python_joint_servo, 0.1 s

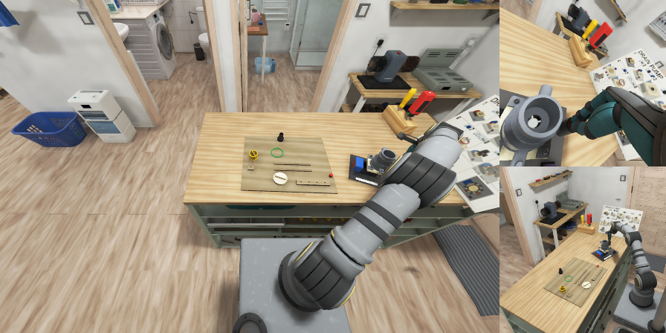R joints 49 46 -2 62 3 37 0, 464 -466 135, 0 4 -100, 62 -79 -4, 1, tips 13 31 104, 19 40 105, 5 50 106. Torso joints 591. Base. Head 0 53. Camera 14 157 675, 60 0 -80, 0 -100 0
arm.servo_j([0.859, 0.801, -0.038, 1.084, 0.052, 0.646, 0.005])
arm.gripper.move(0.001)
arm.move_thumb(0.013, 0.031, 0.104)
arm.move_index(0.019, 0.040, 0.105)
arm.move_middle(0.005, 0.050, 0.106)
torso.move(0.591)
base.move(0.000, 0.000, 0.000)
head.move(-0.001, 0.924)

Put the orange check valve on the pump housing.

arm.servo_j([0.858, 0.803, -0.038, 1.097, 0.052, 0.631, 0.004])
arm.gripper.move(0.000)
arm.move_thumb(0.013, 0.037, 0.103)
arm.move_middle(0.005, 0.045, 0.104)
head.move(0.001, 0.924)
